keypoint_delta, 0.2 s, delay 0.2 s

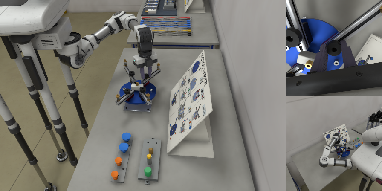R -21 687 998, 0 100 1, 89 0 46, 27. Base. Camera 820, -3 63 77, 100 5 0

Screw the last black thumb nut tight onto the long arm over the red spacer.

R501500501522500519478500477 B500500500
